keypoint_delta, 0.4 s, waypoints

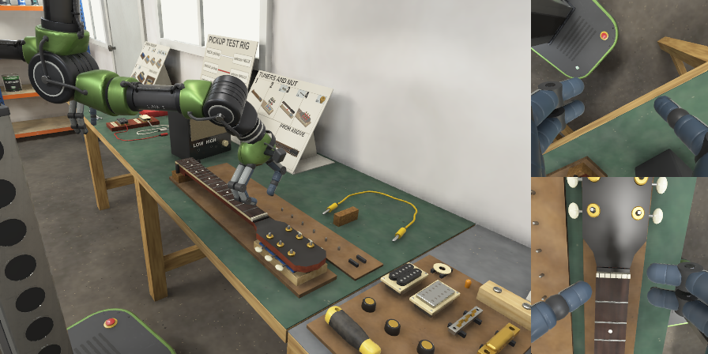R -3 392 735, 8 99 -12, -72 -3 -69, 45, tips 0 -32 129, 12 30 131, -12 31 131. L -552 355 1144, 1 100 0, 4 0 100, 65, tips 0 42 145, 12 -41 147, -12 -41 147. Base. Camera 505, 1 42 91, 100 -2 0

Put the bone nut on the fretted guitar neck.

R511467440473500540494503512t500500500i500500500m500500501 L501500500499500504499500495t500500500i500499500m500500500 B500500500
